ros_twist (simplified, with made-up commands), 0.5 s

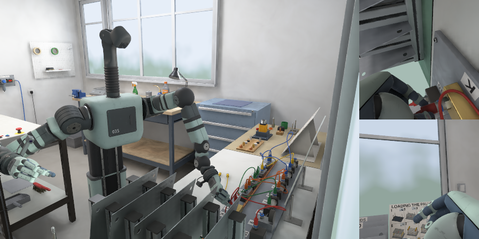R 447 -389 318, 56 72 -41, 81 -38 46, 17, tips 12 19 105, 13 60 105, 5 37 62, -8 34 55. L 623 182 73, 68 39 -61, -56 82 -10, 2, tips 12 -29 104, 13 -50 106, 6 -38 53, -8 -36 47. Base. Camera 1160 -512 632, -75 62 -25, 64 77 -1

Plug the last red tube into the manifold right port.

right_twist: {linear: {x: 0.000, y: 0.000, z: 0.000}, angular: {x: 0.00, y: 0.00, z: 0.00}}
right_gripper: {position: 0.017}
right_thumb: {thumb_x: 0.000, thumb_y: 0.000, thumb_z: 0.000}
right_index: {index_x: 0.000, index_y: 0.000, index_z: 0.000}
right_middle: {middle_x: 0.000, middle_y: 0.000, middle_z: 0.000}
right_ring: {ring_x: 0.000, ring_y: 0.000, ring_z: 0.000}
left_twist: {linear: {x: -0.033, y: -0.020, z: 0.041}, angular: {x: 0.00, y: 0.00, z: 0.00}}
left_gripper: {position: 0.007}
left_thumb: {thumb_x: -0.003, thumb_y: 0.024, thumb_z: 0.003}
left_index: {index_x: -0.003, index_y: -0.025, index_z: 0.005}
left_middle: {middle_x: 0.000, middle_y: 0.000, middle_z: 0.000}
left_ring: {ring_x: 0.000, ring_y: 0.000, ring_z: 0.000}
cmd_vel: {linear: {x: 0.000, y: 0.000}, angular: {z: 0.000}}
